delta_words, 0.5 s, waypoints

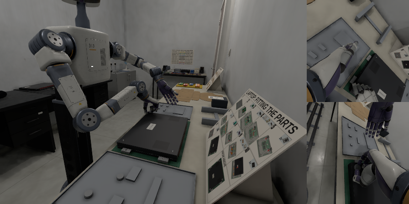R -10 361 896, 2 100 1, 76 -3 65, 9, tips 17 31 107, 19 63 108, 6 45 70, -9 41 62, -21 41 56. L 105 270 965, 1 50 -86, -70 -61 -37, 30, tips 56 -104 74, 27 -143 97, 4 -154 102, -18 -145 97, -40 -123 85. Base. Camera 380, 1 30 95, 100 -3 0

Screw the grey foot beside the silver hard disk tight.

R down 1 away 2 tipaway 0 open 6t495496499i506504500m500500500r500500500l500500500 L away 1 close 1t501500500i500500500m500501501r500500500l500500500 B500500500
